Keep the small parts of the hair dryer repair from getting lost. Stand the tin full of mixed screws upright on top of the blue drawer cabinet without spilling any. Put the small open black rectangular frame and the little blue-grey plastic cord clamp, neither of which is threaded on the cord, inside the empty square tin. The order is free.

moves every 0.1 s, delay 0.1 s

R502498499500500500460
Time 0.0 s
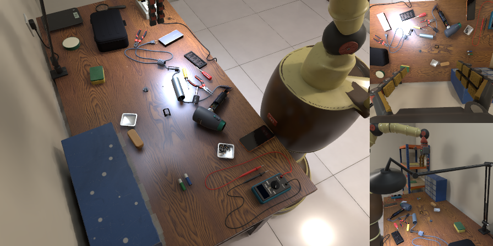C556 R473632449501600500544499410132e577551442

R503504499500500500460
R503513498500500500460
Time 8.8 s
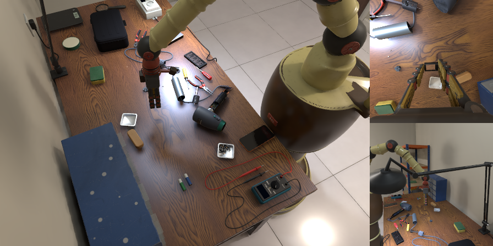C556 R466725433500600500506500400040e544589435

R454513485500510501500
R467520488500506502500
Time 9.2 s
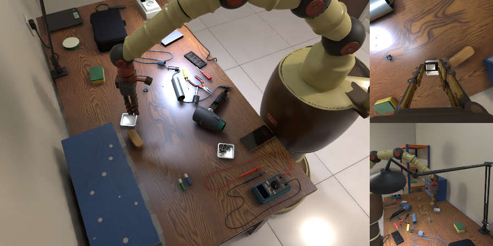C556 R448732428501600500494500400040e535605432

R495511498
R499506499
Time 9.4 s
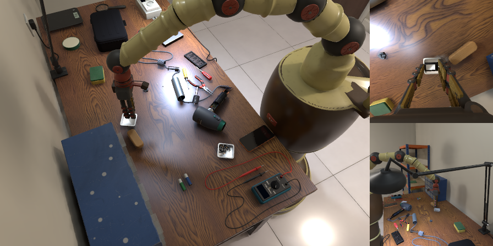C556 R445736427500600500494500400040e533608432

R501502499
hold
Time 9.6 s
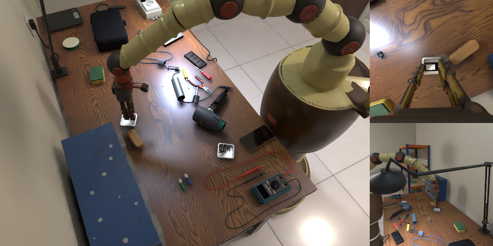C556 R445737427500600500494500400040e533609432

hold
R501499500
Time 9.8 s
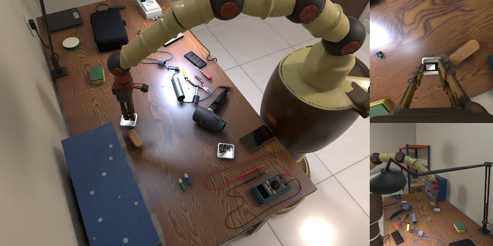C556 R445737427500600500494500400040e533609432

hold
R502499500
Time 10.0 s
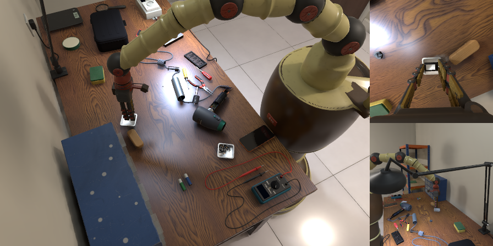C556 R445737427500600500494500400040e533609432

R501503499
R501509499
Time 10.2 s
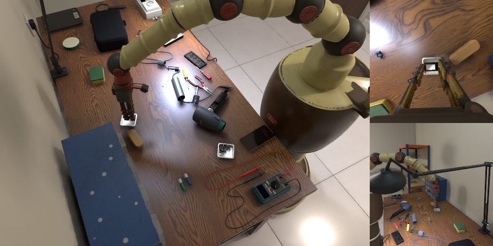C556 R445738427500600500494500400040e533610432

R501513499500501500500
R500513499
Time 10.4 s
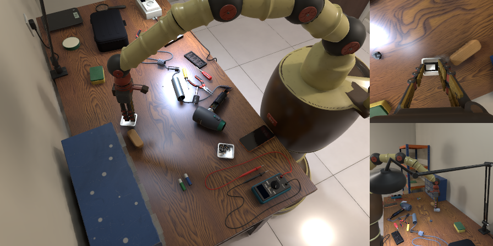C556 R445741427500600500494500400040e532612432

R501510499
R501506500
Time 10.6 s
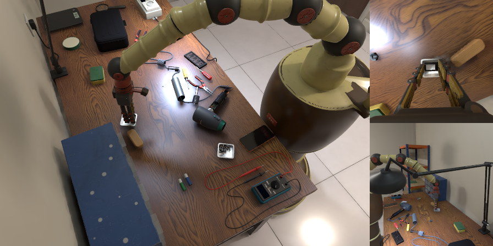C556 R445744427500600500493500400040e531614431

R501501500
hold
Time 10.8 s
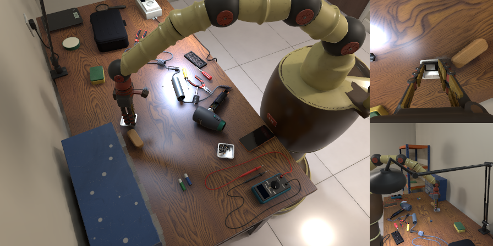C556 R445745427500600500493500400040e531615431

hold
R502498500500500500515
